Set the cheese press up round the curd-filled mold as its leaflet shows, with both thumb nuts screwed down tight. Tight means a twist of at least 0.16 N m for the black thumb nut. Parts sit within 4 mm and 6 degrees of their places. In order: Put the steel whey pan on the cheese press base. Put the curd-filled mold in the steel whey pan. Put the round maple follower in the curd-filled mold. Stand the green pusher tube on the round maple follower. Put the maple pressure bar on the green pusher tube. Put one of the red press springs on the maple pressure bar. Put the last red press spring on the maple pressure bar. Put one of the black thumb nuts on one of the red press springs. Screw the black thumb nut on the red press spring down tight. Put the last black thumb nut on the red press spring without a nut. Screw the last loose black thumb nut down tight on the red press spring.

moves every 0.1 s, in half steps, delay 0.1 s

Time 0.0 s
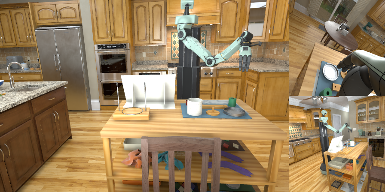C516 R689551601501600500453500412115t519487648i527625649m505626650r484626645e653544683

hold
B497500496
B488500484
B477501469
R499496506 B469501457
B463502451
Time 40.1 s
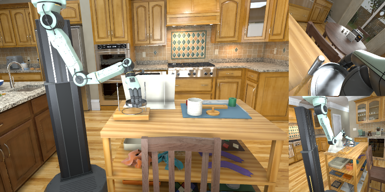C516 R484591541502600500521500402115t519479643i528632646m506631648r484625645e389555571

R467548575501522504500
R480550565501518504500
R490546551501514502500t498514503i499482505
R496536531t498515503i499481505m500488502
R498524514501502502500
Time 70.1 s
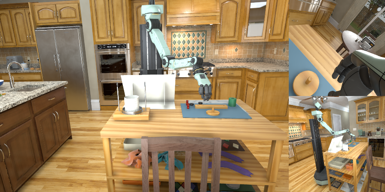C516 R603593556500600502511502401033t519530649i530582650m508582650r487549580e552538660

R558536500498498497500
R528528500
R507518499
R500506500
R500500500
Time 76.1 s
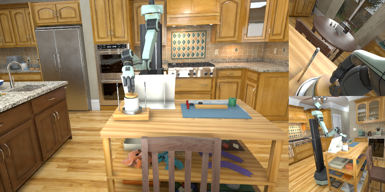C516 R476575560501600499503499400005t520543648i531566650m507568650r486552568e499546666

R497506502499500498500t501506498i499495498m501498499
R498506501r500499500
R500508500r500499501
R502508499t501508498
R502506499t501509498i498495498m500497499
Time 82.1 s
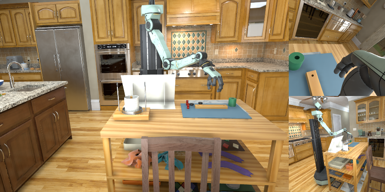C516 R629585587500600501551501414070t519512649i530600650m508601650r486549580e554546675

R607530522499494498500
R605528519499492498500
R601524517499492498500
R586524516499494498500
R570524514499496498500
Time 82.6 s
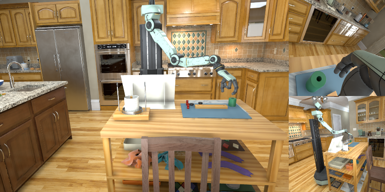C516 R658593593499600501557501418070t519512649i530600650m508601650r486549580e570537672

R543522509499496498500
R520518502
R504510499
R499502498
hold
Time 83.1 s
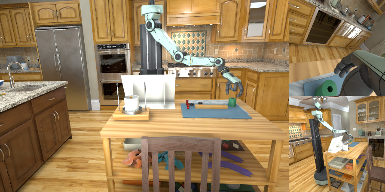C516 R667597595500600501559501419070t519512649i530600650m508601650r486549580e578530670

hold
R500514500
R497528500
R497538500
R499540498t500503500i500499500m500498500
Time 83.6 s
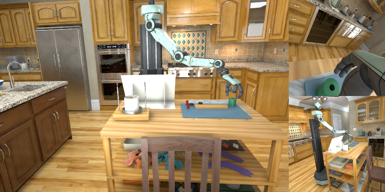C516 R666602595500600500559500419070t519512649i530600650m508601650r486549580e578530670

R500536500t500507500i500496500m500495500
R500526500t500510500i500492500m500491500
R498516501t500511500i500490500m500490500
Rt500509500i500489500
R498502501t500503500i500495500m500495500
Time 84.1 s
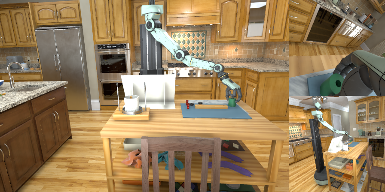C516 R666609595500600500559500419049t520523649i531591650m508591650r486549580e580527668

Rt500504499i500497499m500496499
Rt502519496i499491498m499490497r500500497
Rt503533491i498484496m499485495r500500496
R500498500t503533491m499485495
R494484499i498482496m500483495r500500497
R484470500500502500500t502530492i499483497r500500497
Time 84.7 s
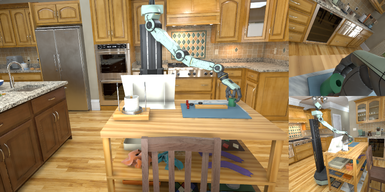C516 R666609595500600500559500419045t520525648i531589650m508588650r486549576e580527668

R463464499t502529493i499484497m500485496r500500497
R448464498500504500500t502526493i498486497m500487496r500501497
R436462497502506499500t501522495i498488498m500489497r500501497
R429458495502506499500t501520496i498490498m500490497r500501497
R421456494501506502500t501519496i499490498r500501497
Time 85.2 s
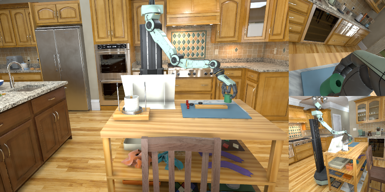C516 R655600594501600500556500417045t520524649i531588650m508588650r486550571e569538674

R415456493501506502500t501518496m500491497r500501497
R410456492501506502500i499491498r500501498
R406458488501508502500r500501499
R406460485501508502500t501522495i498490498m500490497
R404464485501508502500t501524495i498489498m500489497
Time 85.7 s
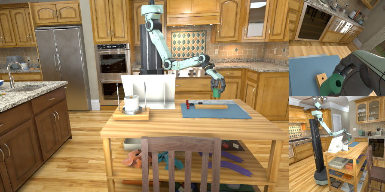C516 R632588592501600500551500414045t520524649i531588650m508588650r486551568e555548678

R401466484501508502500i498488498
R398472484501508502500
R398476481501508502500
R398482481501506502500t502524495
R399486483500506503500
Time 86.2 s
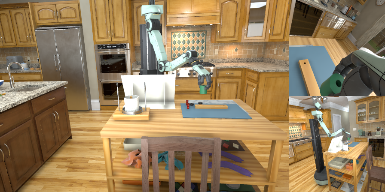C516 R605580587501600501544500410045t519524649i531588650m508588650r486551568e543553681

R399486483500508503500t502523495
R399486483501508502500
R398482481501508502500
R397478482501508502500t502522495i499489498
R396474485500508500500
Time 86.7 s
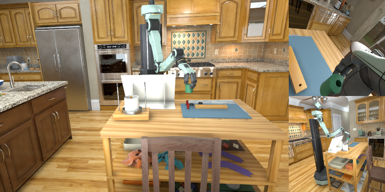C516 R577575582501600500538500408045t519524649i531588650m508588650r486551568e533555681

R394472489500508500500
R394472492501508502500
R397470495501508502500
R398468497500508503500
R398468500500508503500
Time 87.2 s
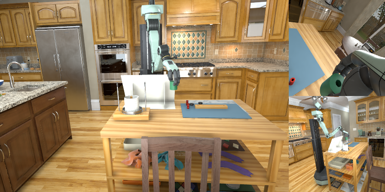C516 R548568579501600501531500405045t519524649i531588650m508588650r486551568e524555680

R400466503501508502500
R403464506501508502500
R400468503500510500500
R398474500500510500500
R397484492501510502500
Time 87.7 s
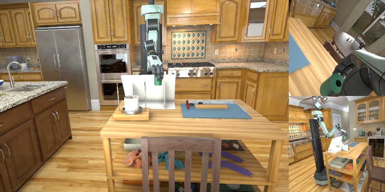C516 R520559579501600500523500403045t519524649i531588650m508588650r486551568e515553676

R399494483501512502500
R402506470501512502500
R402514457501512502500
R411526448498514501500
R420536444498514501500i498489498m500490498
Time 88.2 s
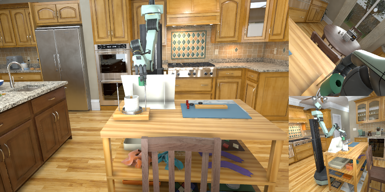C516 R492559572501600501513501401045t519524649i531588650m508588650r486551568e504549669

R433542451500510503500
R448540460498508501500
R468532472497506502500t502520496
R486522486497504502500
R498518494
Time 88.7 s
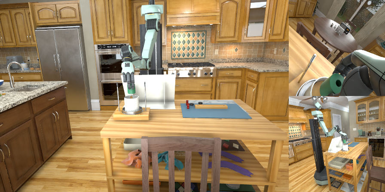C516 R476569560501600501504501400045t519524648i531588650m508588650r486551568e498544663

R502516499
hold
R501502502
hold
hold
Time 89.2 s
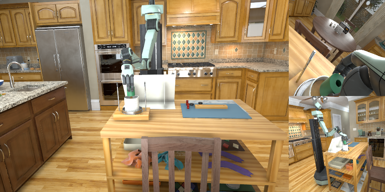C516 R475572559501600500503500400045t520524649i531588650m508588650r486551568e498544664

Rt501519496i498490498
R503500500
R504502502500500503500
R502504503
R502506503
R500506503
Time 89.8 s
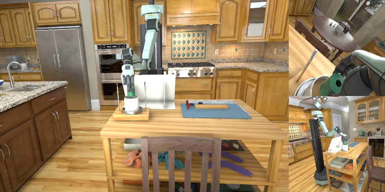C516 R476573560499600500503500400045t520524649i531588650m508588650r486551568e499545665

R498508501
R499508498
R502508499
R502504499
hold
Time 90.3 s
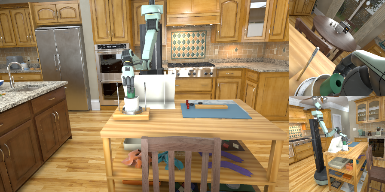C516 R475575560499600500503500400045t520524649i531588650m508588650r486551568e499546666

hold
R498514501
R498528501
R501530502
R503522500t501515498i498492499m501493498
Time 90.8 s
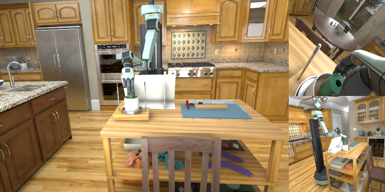C516 R475579560500600500503500400045t520524649i531588650m508588650r486551568e500546666

R503512500t500505499i499497499m500497499
R502502499t500499500i500501500m500501500
hold
Ri500501500m500501500
Rt500499500i500501500m500501500
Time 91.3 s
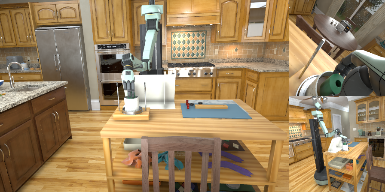C516 R476582560499600500503500400049t520522649i531590650m508589650r486551568e500547667

R500500500t500498500i500503500m500503500
Rt500494500i500506500m500507500r500499503
Rt500494500i500506500r500498507
Rt500496500r500497508
Rr500498508
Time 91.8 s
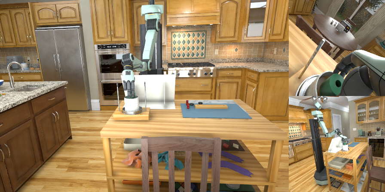C516 R476582559499600500503500400061t519516649i531596650m508596650r486550572e500547667

R500496500
R501478502r500500503
R503460498t500499500i500501500m500501500
R514458482
R524464463502498499500r500500501
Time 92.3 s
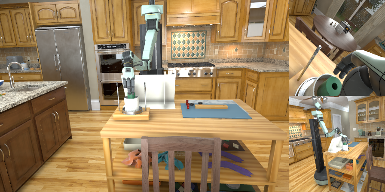C516 R476576559499600500503500400063t519515649i531597650m508597650r486548579e500546666

R538468439
R553470422500498500500
R570474424500498500500
R584478436
R596488454
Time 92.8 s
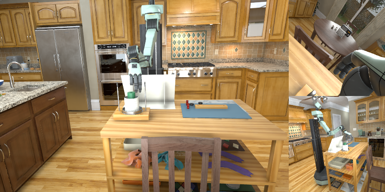C516 R491568541500600501505501400064t519515649i531597650m508598650r486548580e503537652

R603498472
R605508491497502500500
R604516509497504500500
R602528529500504500500
R599536544500504500500
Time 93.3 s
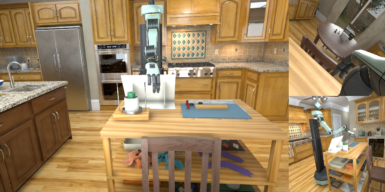C516 R519570538500600500503500400064t519515649i531597650m508598650r486548580e515537650

R595540549500506500500
R591538550500506500500
R588538550500504500500
R588540550502504499500
R593540546502504499500
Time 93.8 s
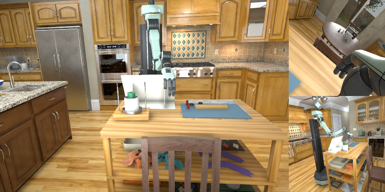C516 R545581552499600500498500400064t519515649i531597650m508598650r486548580e527547663

R596538541500504500500
R599532539499504498500
R601528540500504497500
R599524541502504499500
R598524540
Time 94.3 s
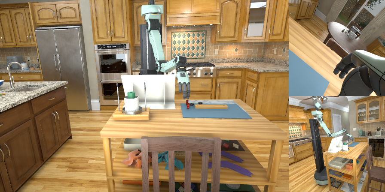C516 R572590564500600500493500400064t519515649i531597650m508598650r486548580e536551673

R597526538500502500500
R598530537500504500500
R599528541502504499500
R599524544
R597524545499502498500
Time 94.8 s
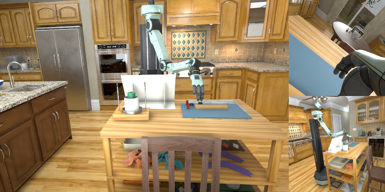C516 R599597576500600501490501400064t519515649i531597650m508598650r486548580e547550677

R595528542499504498500
R584530535
R568528525502502499500
R541526516
R519520508
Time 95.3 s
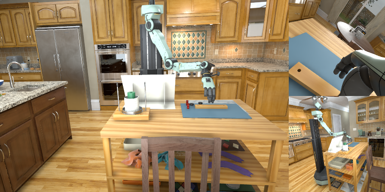C516 R621605585500600501487501401064t519515649i531597650m508598650r486548580e558546678

R505512503
hold
R500500500
hold
R500504500
